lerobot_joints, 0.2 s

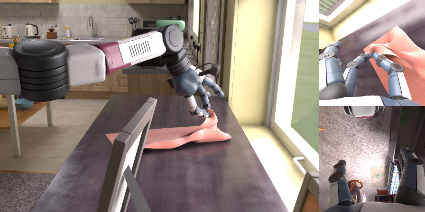R joints 143 -6 53 80 -27 -73 -33, 454 73 1229, 0 0 -100, 0 100 0, 126, tips 0 -75 145, 23 74 147, 0 74 147, -23 74 147. L joints 110 97 -123 44 116 -69 12, -289 919 1107, -22 49 -84, 84 -34 -41, 0, tips 0 10 145, 23 -78 145, 0 -3 148, -23 -87 142. Torso joints 290. Camera 606 828 1382, -96 -4 -28, -4 100 1
{"right_j1.pos": 142.9, "right_j2.pos": -6.3, "right_j3.pos": 52.8, "right_j4.pos": 80.3, "right_j5.pos": -26.9, "right_j6.pos": -72.6, "right_j7.pos": -33.2, "right_grip.pos": 100, "right_thumb_x.pos": 0.0, "right_thumb_y.pos": -75.3, "right_thumb_z.pos": 145.1, "right_index_x.pos": 23.0, "right_index_y.pos": 73.6, "right_index_z.pos": 146.7, "right_middle_x.pos": 0.0, "right_middle_y.pos": 73.6, "right_middle_z.pos": 146.7, "right_ring_x.pos": -23.0, "right_ring_y.pos": 73.6, "right_ring_z.pos": 146.7, "left_j1.pos": 110.3, "left_j2.pos": 97.1, "left_j3.pos": -123.5, "left_j4.pos": 44.2, "left_j5.pos": 116.4, "left_j6.pos": -68.7, "left_j7.pos": 11.7, "left_grip.pos": 0, "left_thumb_x.pos": 0.0, "left_thumb_y.pos": 9.9, "left_thumb_z.pos": 144.6, "left_index_x.pos": 23.0, "left_index_y.pos": -77.8, "left_index_z.pos": 144.8, "left_middle_x.pos": 0.0, "left_middle_y.pos": -3.4, "left_middle_z.pos": 147.8, "left_ring_x.pos": -23.0, "left_ring_y.pos": -86.5, "left_ring_z.pos": 141.6, "t1.pos": 290.0}

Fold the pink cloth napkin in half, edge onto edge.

{"right_j1.pos": 143.0, "right_j2.pos": -6.3, "right_j3.pos": 52.8, "right_j4.pos": 80.3, "right_j5.pos": -26.9, "right_j6.pos": -72.6, "right_j7.pos": -33.2, "right_grip.pos": 100, "right_thumb_x.pos": 0.0, "right_thumb_y.pos": -75.3, "right_thumb_z.pos": 145.1, "right_index_x.pos": 23.0, "right_index_y.pos": 73.6, "right_index_z.pos": 146.8, "right_middle_x.pos": 0.0, "right_middle_y.pos": 73.6, "right_middle_z.pos": 146.8, "right_ring_x.pos": -23.0, "right_ring_y.pos": 73.6, "right_ring_z.pos": 146.8, "left_j1.pos": 110.3, "left_j2.pos": 97.4, "left_j3.pos": -123.4, "left_j4.pos": 43.7, "left_j5.pos": 116.2, "left_j6.pos": -68.1, "left_j7.pos": 12.5, "left_grip.pos": 0, "left_thumb_x.pos": 0.0, "left_thumb_y.pos": -4.4, "left_thumb_z.pos": 137.7, "left_index_x.pos": 23.0, "left_index_y.pos": -78.7, "left_index_z.pos": 144.6, "left_middle_x.pos": 0.0, "left_middle_y.pos": 22.5, "left_middle_z.pos": 132.3, "left_ring_x.pos": -23.0, "left_ring_y.pos": -89.2, "left_ring_z.pos": 139.8, "t1.pos": 290.0}
